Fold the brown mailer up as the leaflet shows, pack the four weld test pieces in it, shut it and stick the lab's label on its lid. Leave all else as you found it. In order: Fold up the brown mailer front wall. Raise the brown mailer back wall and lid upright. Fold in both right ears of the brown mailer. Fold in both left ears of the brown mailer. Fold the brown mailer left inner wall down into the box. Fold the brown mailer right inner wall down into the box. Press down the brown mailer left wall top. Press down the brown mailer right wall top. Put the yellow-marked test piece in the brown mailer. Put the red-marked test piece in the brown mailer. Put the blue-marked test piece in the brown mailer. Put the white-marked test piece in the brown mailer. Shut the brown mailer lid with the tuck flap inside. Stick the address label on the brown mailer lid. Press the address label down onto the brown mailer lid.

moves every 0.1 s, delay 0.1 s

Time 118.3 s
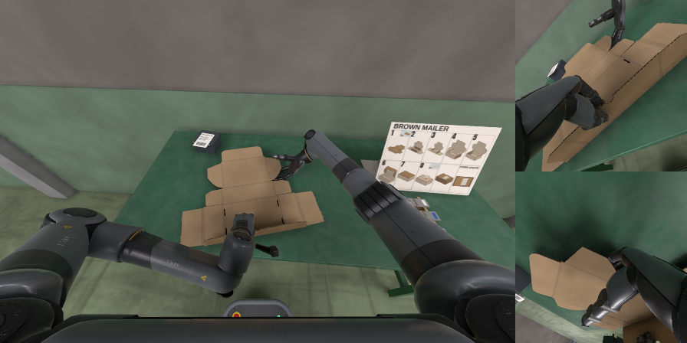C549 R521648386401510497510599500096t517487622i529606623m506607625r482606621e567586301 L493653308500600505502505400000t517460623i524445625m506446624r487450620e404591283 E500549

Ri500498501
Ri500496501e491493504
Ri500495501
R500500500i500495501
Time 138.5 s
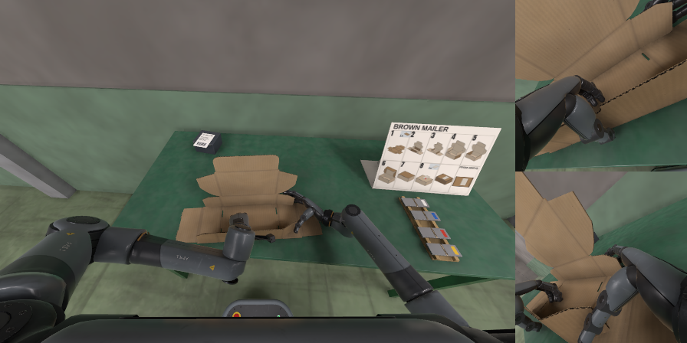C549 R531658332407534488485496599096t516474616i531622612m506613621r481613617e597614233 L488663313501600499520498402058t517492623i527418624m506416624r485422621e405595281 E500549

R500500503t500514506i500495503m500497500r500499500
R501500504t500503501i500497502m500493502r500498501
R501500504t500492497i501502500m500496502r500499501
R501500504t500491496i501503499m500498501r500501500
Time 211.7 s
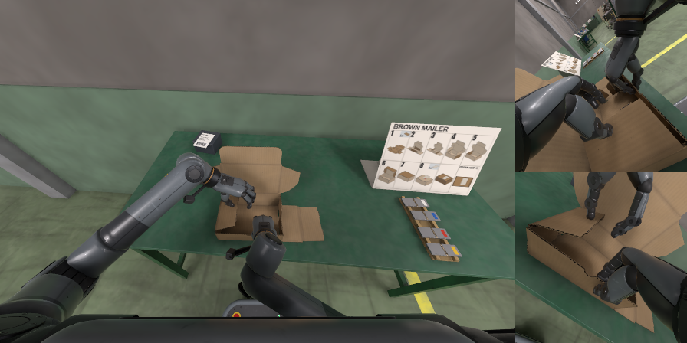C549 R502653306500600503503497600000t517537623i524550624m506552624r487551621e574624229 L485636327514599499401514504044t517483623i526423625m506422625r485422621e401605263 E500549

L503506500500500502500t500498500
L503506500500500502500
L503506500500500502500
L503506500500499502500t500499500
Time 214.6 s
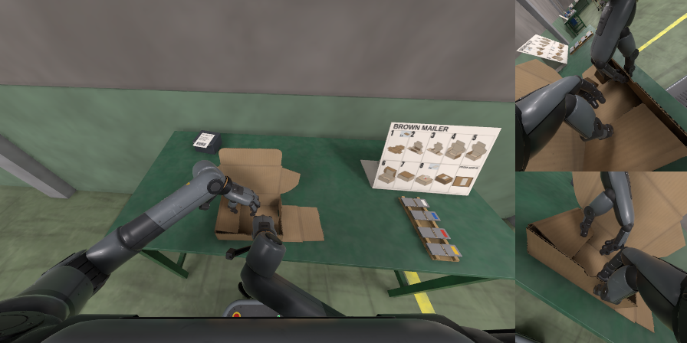C549 R502653306500600503503497600000t517537623i524550624m506552624r487551621e573624229 L488649327499600499400499503046t517485623i526423625m506422625r485422621e405607266 E500549

L500507501501500501500
L500507500501500501500
L499506500500500501500
L499506501500500501500t500500501
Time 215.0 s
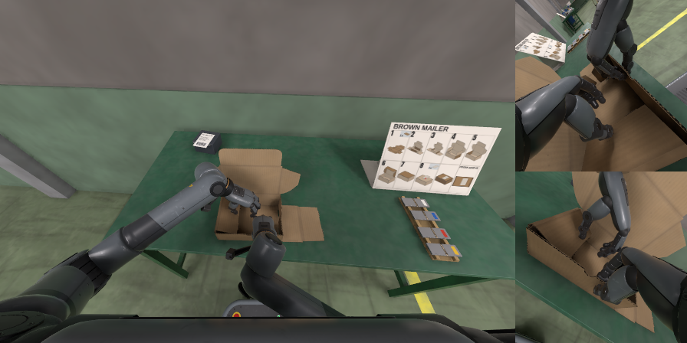C549 R502653306500600503503497600000t517537623i524550624m506552624r487551621e573624229 L487651327497600500400497504046t516485623i526423625m506422625r485422621e405607266 E500549

L499507501500500502500
L499507501
L498507501500500501500t501500500
L498507501500500501500t501500499
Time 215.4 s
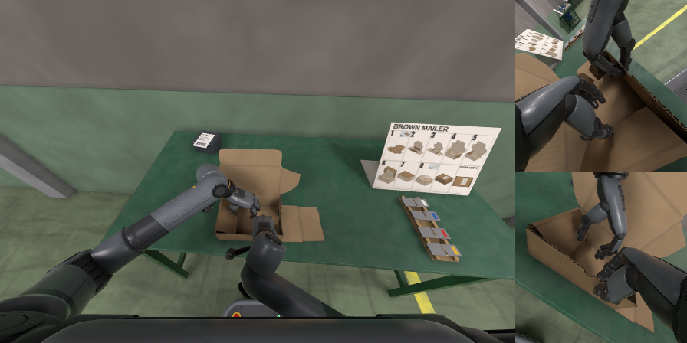C549 R502653306500600503503497600000t517537623i524550624m506552624r487551620e573624229 L487654327495600500400495504045t516484624i526423625m506422625r485422621e406607266 E500549

L498506501500500501500
L497506502500500501500
L497506502500500502500
L497505502500500502500
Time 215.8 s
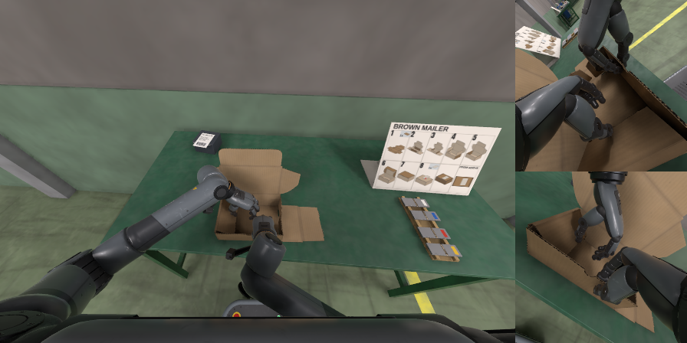C549 R502653306500600503503497600000t517537623i524550624m506552624r487551621e573624229 L486656328492600500400492504044t517483623i526423625m506422625r485422621e406607266 E500549

Rm500497499r500499500 L497505501500500502500
L497505501
Lt499502501
L499501501
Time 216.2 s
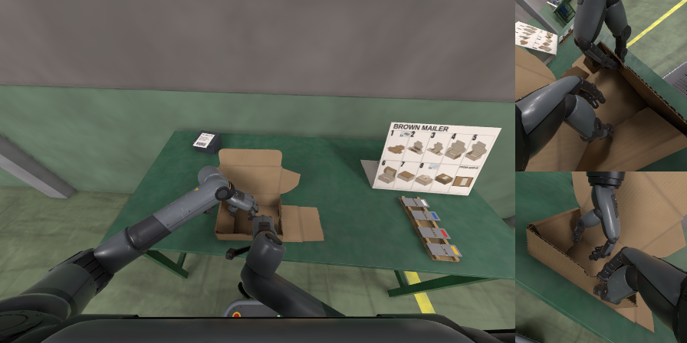C549 R502653306500600503503497600000t517537623i524550624m506552624r487552621e573624229 L485658328490599500401490504044t517483623i526423625m506422625r485422621e406607267 E500549

hold
Lt499502500
Lt499502500
Lt499504500i500498500m500498500r500498500
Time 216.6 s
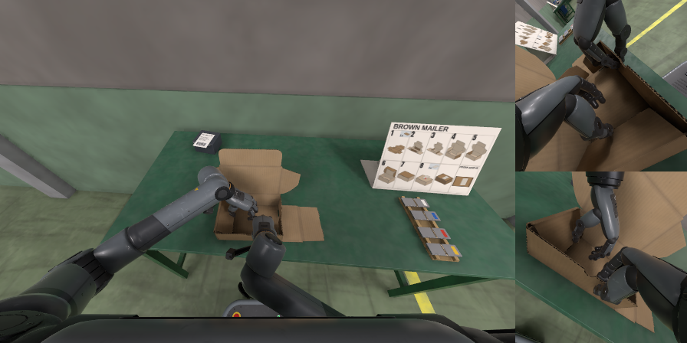C549 R502653306500600503503497600000t517537623i524550624m506552624r487552621e573624229 L485658328490599500401490504045t517484624i526423625m506422625r485422621e406607267 E500549

L500502500t499511500i501493500m500493500r499493500
L500503500t499518499i501487500m500487500r499487500
L501503500500500501500t499526498i502484500m500484500r499484500
L501503500t500525497i502484500m500482500r498482500
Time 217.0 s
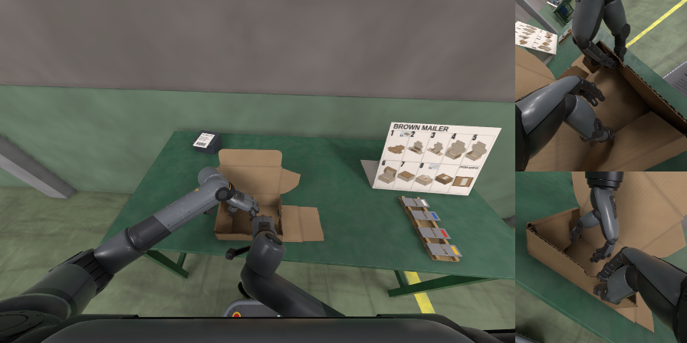C549 R502653306500600503503497600000t517537623i524550624m506552624r487552621e573624229 L485659328489599500401489504070t516497624i527410625m506410625r484410621e407607267 E500549

Rm500497498r500497499 L500503500t501525495i501487500m500487500
L499503500t501519493
L497502500500500501500t501513495
L495502500t501507496
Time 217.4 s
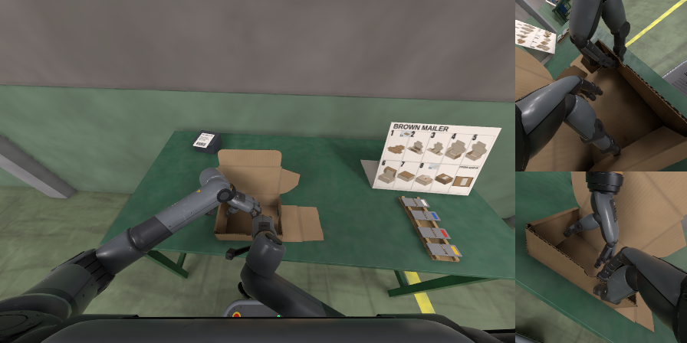C549 R502653306499600503503497600000t517537623i524550624m506552624r487552621e573624229 L485660327489599500401489504096t517516620i529397625m506398625r482398621e407608266 E500549

L494501501t500502499
L495501501t500499500
L495501501t500497502
L494502501500500501500t500495502
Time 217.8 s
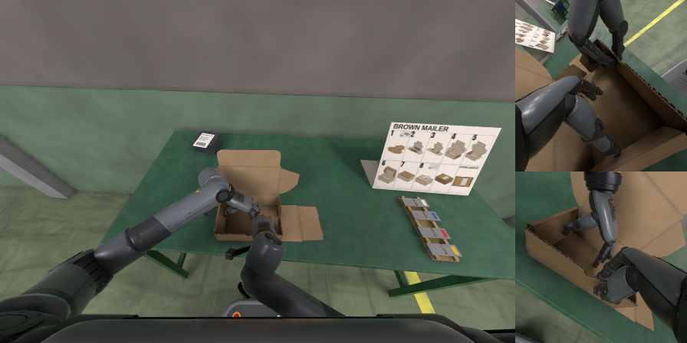C549 R502653306499600503503497600000t517537623i524550624m506552624r487552621e573624229 L484660327488599500401488504096t517513621i529397625m506398625r482398621e406607266 E500549

L494502501t501495502
L495502501t501495502
L495501501t500497501
L495501500
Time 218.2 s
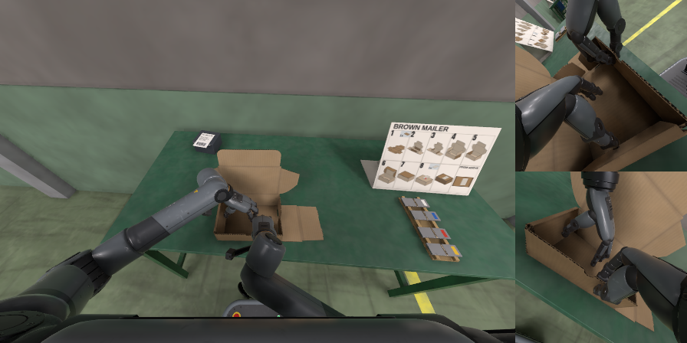C549 R502653306499600503503497600000t517537623i524550624m506552624r487552621e573624229 L482660327487599501401487504089t518503624i529397625m506398625r482398621e405607266 E500549

Lt500502499
hold
L499501501t500505498
Lt500504499
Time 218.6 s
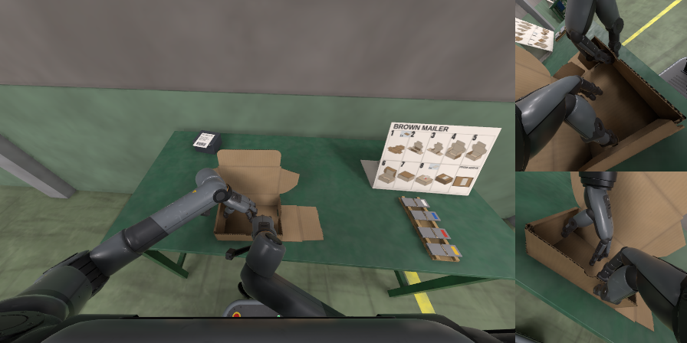C549 R502653306499600503503497600000t517537623i524550624m506552624r487552621e573624229 L481660327487599500401487504087t518502624i529397625m506398625r482398621e405607265 E500549

Lt500502500
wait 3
L498501501t500503499
L497501501
L496502500
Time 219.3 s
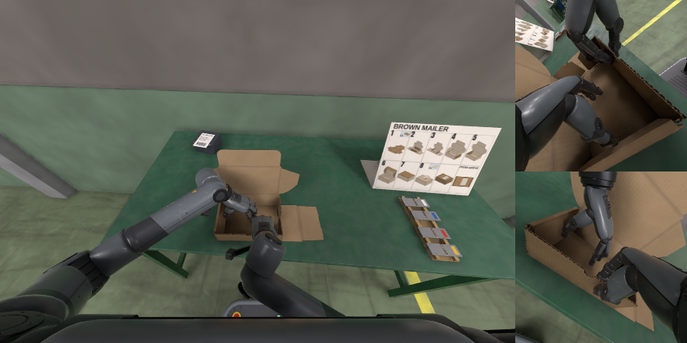C549 R502653306499600503503497600000t517537623i524550624m506552624r487552621e573624229 L481660327487599500401487504086t518500624i529397625m506398625r482398621e405607265 E500549

L496502500
L496502500
L495502501
L494503501
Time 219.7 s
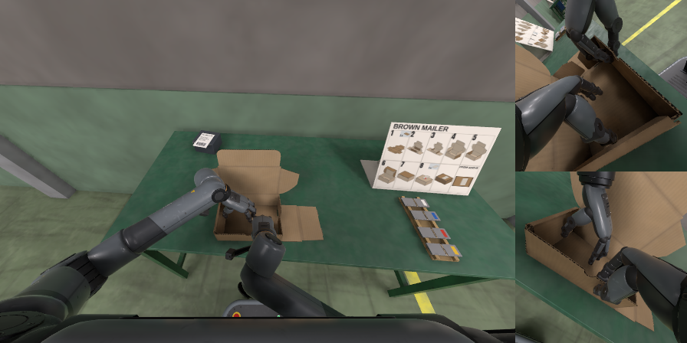C549 R501653306499600503503497600000t517537623i524550624m506552624r487552621e573624229 L480660327487599501401487504084t518498624i529397625m506398625r482398621e404606265 E500549

hold
L500500501t500507499
L501501501
hold
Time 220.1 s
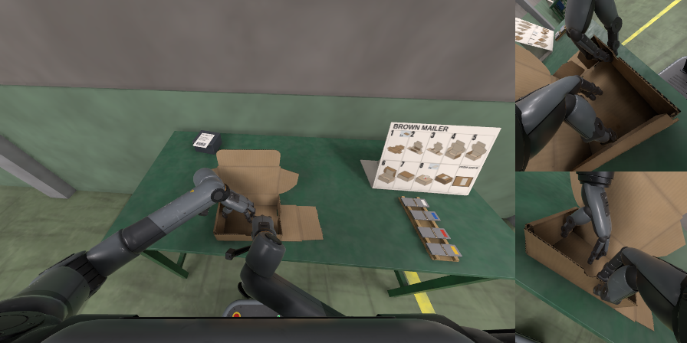C549 R501653306499600503503497600000t517537623i524550624m506552624r487552621e573624229 L480660327487599500401487503083t519497624i529397625m506398625r482398621e404606265 E500549

L499501500
hold
Lt499506499
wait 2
Rt505526489
L500501500t498497501i499506500m500505500r501506500
L503500500499499499500t498498500i499511500m500511500r501511500
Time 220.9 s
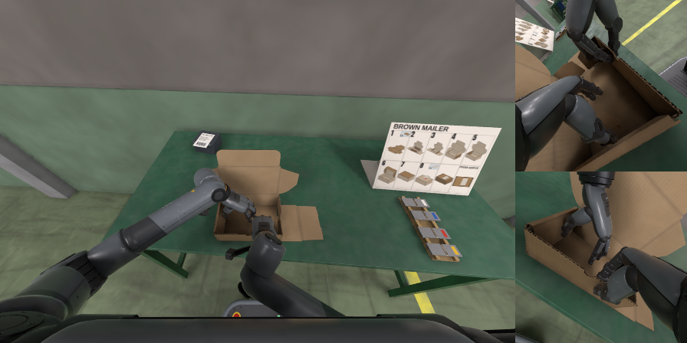C549 R502653306499600503503497600000t517537623i524550624m506552624r487552621e573624229 L480660327487599500401487503083t518498624i529399625m506398625r483399621e404606265 E500549

L505499500499499498500i499511500m500512500r501511500
L506498500500499498500t500495500i500500501m500499500r500502500
L505494500500499498500t501483499i500506501m500502500r500502500
L503486499500499497500t501474498i499512501m500504500
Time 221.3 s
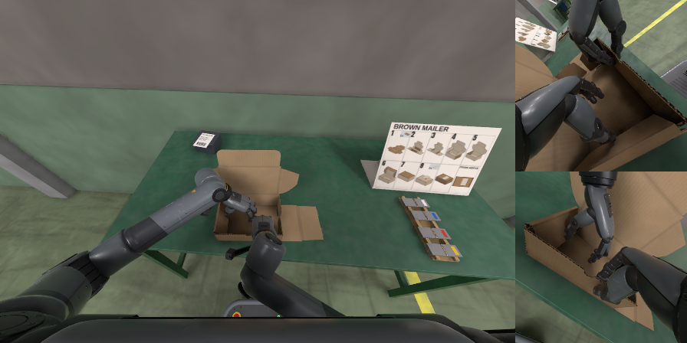C549 R502653306499600503503497600000t517537623i524550624m506552624r487551621e574624229 L482659327489599500401489502068t517490624i528406626m506405625r483407621e405607265 E500549

L500481499500500496500t501477497i499514500m500508500
L499480499500500496500t499516500i500498499m500502500
L498480499500500496500t499524501r500501500
L494480500500500497500i501492499
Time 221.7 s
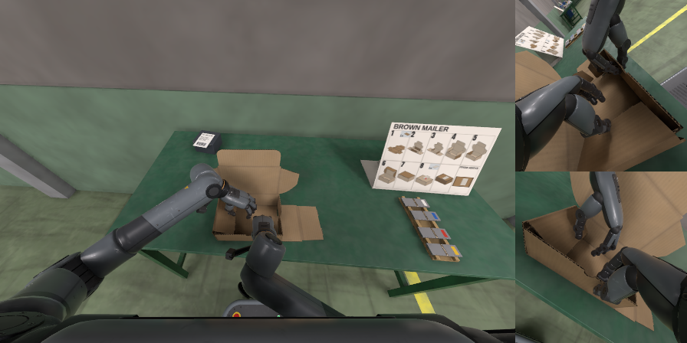C549 R502653306499600503503497600000t517537623i524550624m506552624r487551621e574624229 L482650326495600500400495501058t517486624i527413626m506411625r483409621e402605264 E500549

L491480500499500497500t500513499
L491480499499500496500t500505499
Rt504527489i498479489m500498500r500496498 L490483498t500501500
L488489499
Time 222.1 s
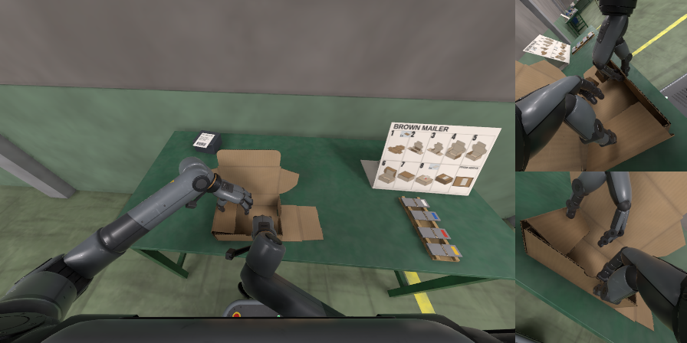C549 R502653306499600503503497600000t517537623i524550624m506552624r487551621e574624229 L478641326500600500400500501071t517498623i527410625m506410625r484410621e398603262 E500549

L487494500
L486496500t500499500
L489496500
hold
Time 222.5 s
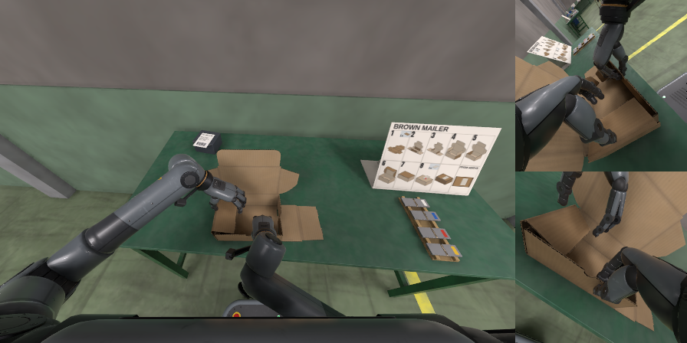C549 R502653306499600503503497600000t517537623i524550624m506552625r487551621e574624229 L473639325500600499400500501070t517497624i527410625m506410625r484410621e395601260 E500549

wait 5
L501500501
hold
Rt505527488m500498498r500497499
L500501501
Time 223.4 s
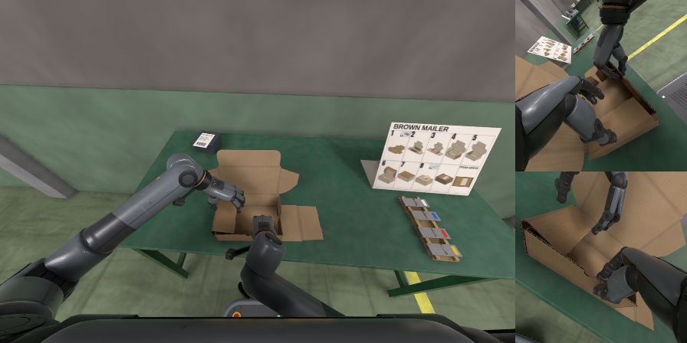C549 R502653306499600503503497600000t517537623i524550624m506552624r487551621e574624229 L473639326500600499400500501070t517497624i527410625m506410625r484410621e395601260 E500549

L499501501t500498500i500501500m500503500r500503500
L491502501t500492500i499506500m500508500r501508500
L482504501500500499500t500488500i499510500m500512500r501512500
L478505501t500489500i499510500m500512500r501512500
L479505501t500491500i499510500m500505500r500505500
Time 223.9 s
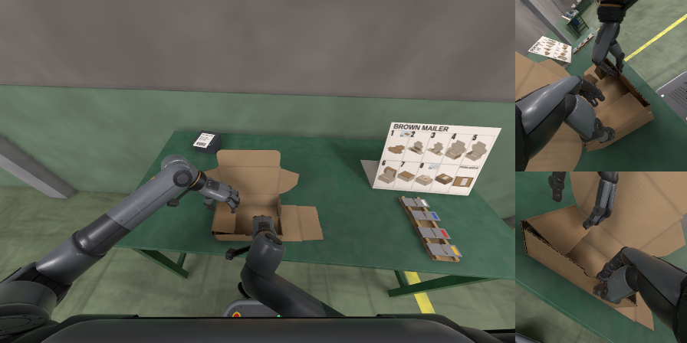C549 R502653306499600503503497600000t517537623i524550624m506552624r487551621e574624229 L467640326501600499400501501050t517486624i527419625m506421625r485421621e392599257 E500549

L488508501t500498500i500505500m500504500r500504500
L498512501t500498500i500504500
L503514500i500503499
L503514500t500493499i500505499m500503499
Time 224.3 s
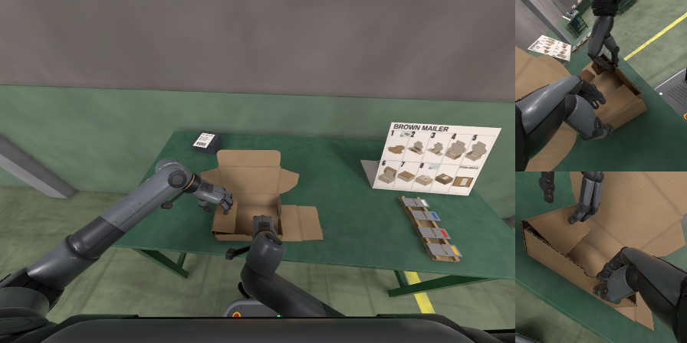C549 R502653306499600503503497600000t517537623i524550624m506552624r487551621e574624229 L464645326501600499400501501042t517483624i526425625m506425625r485425621e392600255 E500549

L503514500501500500500t500499500i500501500m500501500
L503514501i500498500
L502514501m500498500
L502515500t500501500m500499500
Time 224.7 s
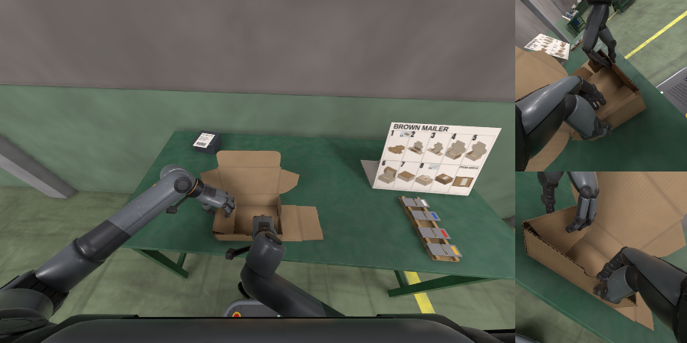C549 R502653306499600503503497600000t517537623i524550624m506552624r487552621e574624229 L465651326501600500400501501039t517481624i526425625m506425625r485425621e393602255 E500549

L502515500m500499500
L501514500
L500512501
L500511501
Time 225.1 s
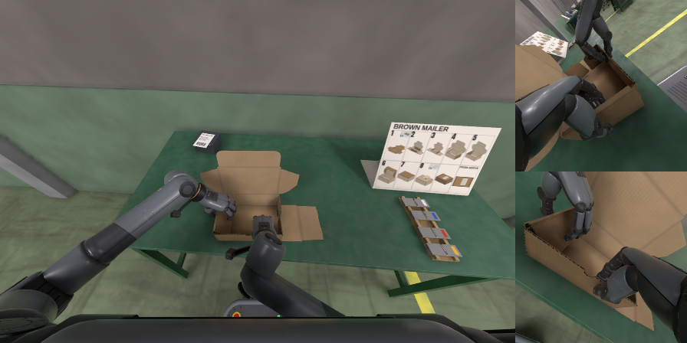C549 R502653306499600503503497600000t517537623i524550624m506552624r487552621e574624229 L466656326501600500400501502041t517481624i526425624m506424624r485425621e395603254 E500549

L499511501
L499511501
L498509501m500501500
L497507501
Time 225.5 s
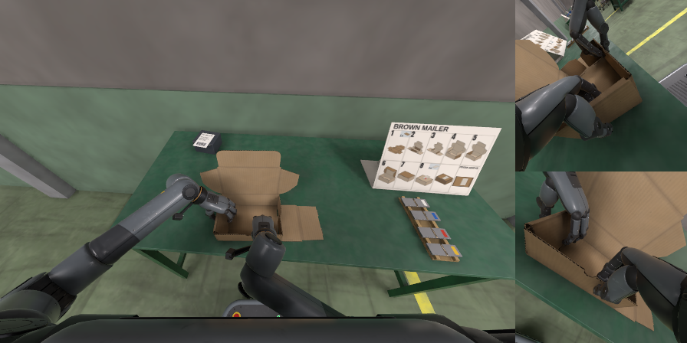C549 R502653306499600503503497600000t517537623i524550624m506552624r487552621e574624229 L465661326501600500400501501041t517481624i526424624m506424624r485425621e396604254 E500549

L497505500i500501500
L497504500
Lm500501500
L499501500
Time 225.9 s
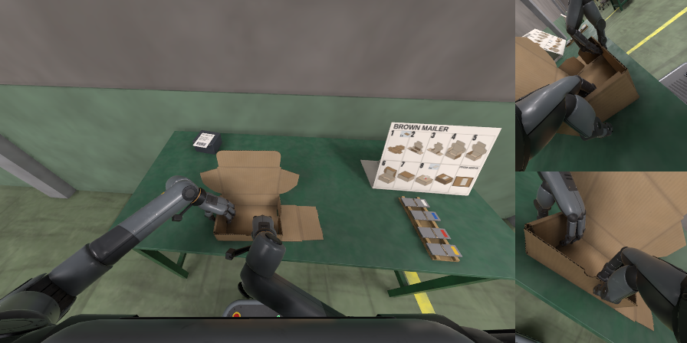C549 R502653306499600503503497600000t517537623i524550624m506552624r487552621e574624229 L464662326501600500400501501040t517481624i526425624m506425624r485425621e395604254 E500549

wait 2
Lt500497500i500500501r500503500
Lt500495500i500499500r500505500
Lm500500501r500505500
Lt500496500m500499500r500500499
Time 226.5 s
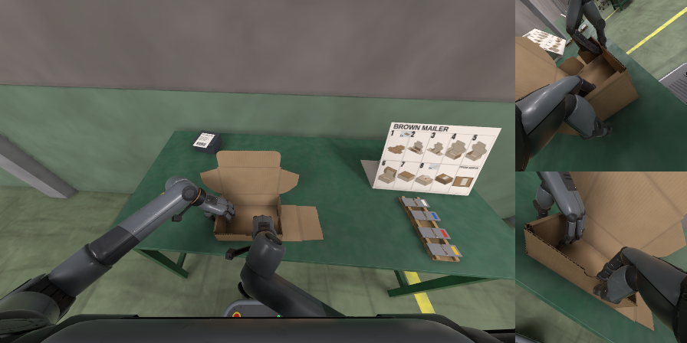C549 R502653306499600503503497600000t517537623i524550624m506552624r487552621e574624229 L464662326501600500400501501037t517478624i526424625m506425625r485427621e395604253 E500549

Lt500496500m500499500r500499500
Rt504527488m500498500r500496498 Lt500496500
Lt500496500
Lt500496500m500501500
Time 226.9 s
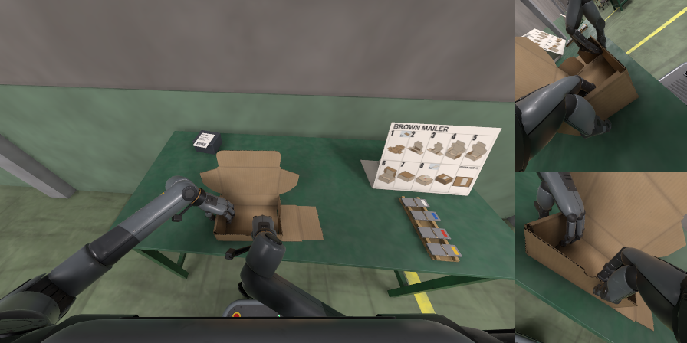C549 R502653306499600503503497600000t517537623i524550624m506552624r487551621e574624229 L464662326501600500400501502033t517474624i526424625m506424625r485426621e395604253 E500549

hold
Lt500497500
Lt500497500
Lt500497500
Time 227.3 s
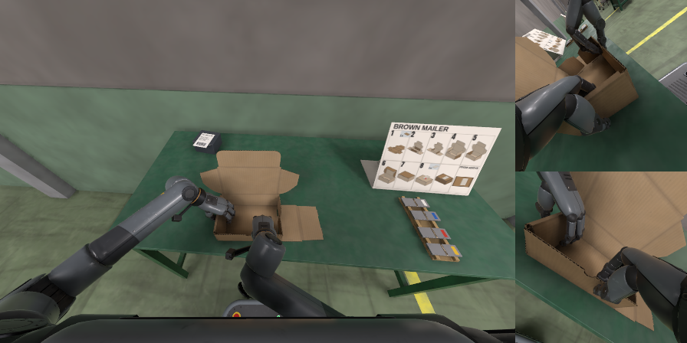C549 R502653306499600503503497600000t517537623i524550624m506552625r487551621e574624229 L464662326501600500400501502030t517470624i526424625m506424625r485426621e395604253 E500549

Lt500497500
Lt500497500
Lt500497500
Lt500497500
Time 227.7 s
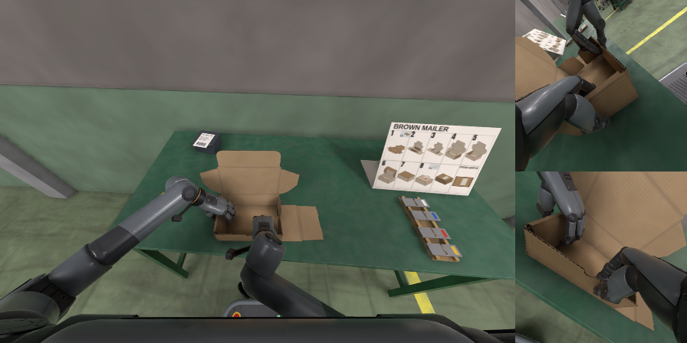C549 R502653306499600503503497600000t517537623i524550624m506552625r487551621e574624229 L464662326501600500400501502025t517466624i526424625m506424625r485426621e395604253 E500549

Lt500497500
Lt500496499i500503500m500502500r500502499
Lt501485494i499509498m500506498r500503499
Lt503475488i499515497m500509497r500504499
Lt503473487i499515496m500508497r500504499
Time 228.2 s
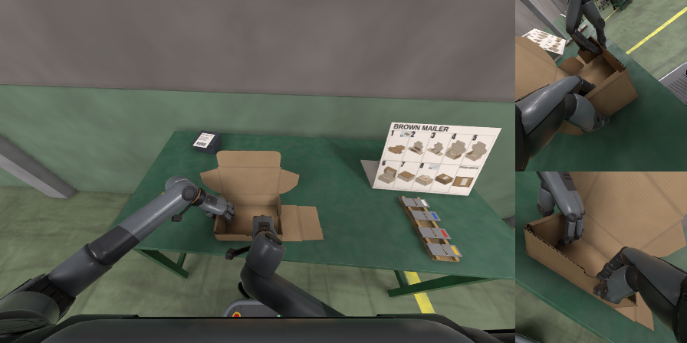C549 R502653306500600503503497600000t517537623i524550624m506552625r487551621e574624229 L463662326500600500400500501015t517460622i526430623m506429623r485428620e395604253 E500549

Lm500506499r500503500
Lt504479490i499510498r500503500
Li499509498m500504499
Lt505481491m500504499r500503500
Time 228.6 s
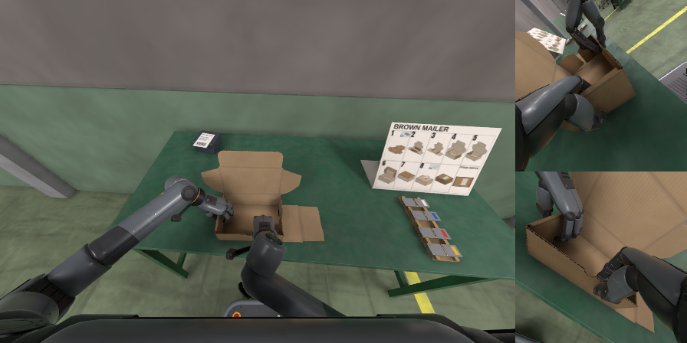C549 R502653306500600503503497600000t517537623i524550624m506552625r487551621e574624229 L463663326500600500400500501006t516456620i525435623m506433623r486432620e395604253 E500549

Lt505480491i499509498m500504499r500503500
hold
Lt505480491m500504499r500503500
L503500499t505479490i499509497
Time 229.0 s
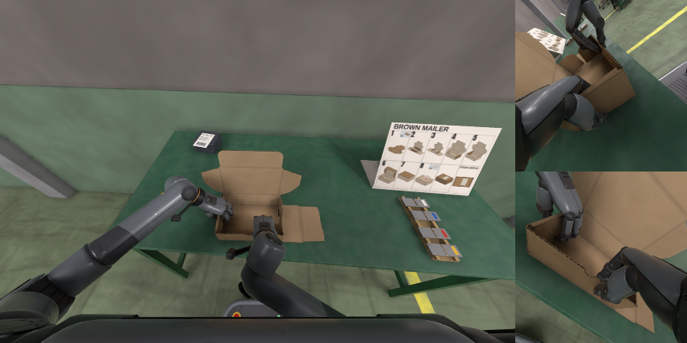C549 R502653306500600503503497600000t517537623i524550624m506552625r487551621e574624229 L463663326500600500400500501004t516456621i525435623m506434623r486433621e395604253 E500549

L503501499m500505499r500503499
L502502499t505479490i499510497r500504499
L502502499
L502503499
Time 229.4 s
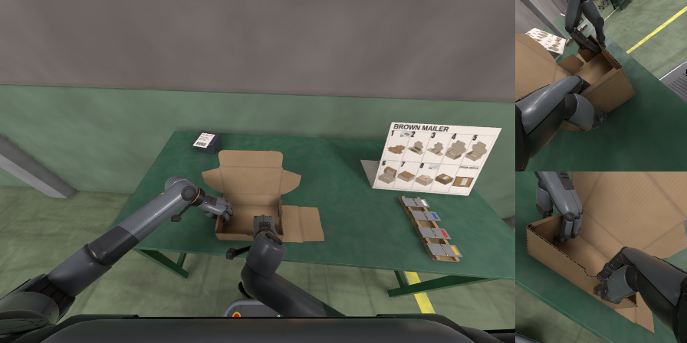C549 R502653306500600503503497600000t517537623i524550624m506552625r487551621e574624229 L463663326501600500400501501004t516456621i525436623m506434623r486434621e395604253 E500549

Lm500505498
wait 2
Ri498479489m500498499r500498499
hold
Lt506480491i499509498r500504499
hold
L502503498
L501504498m500505498
L500505498
L500506498r500504498
L499507498m500506498
hold
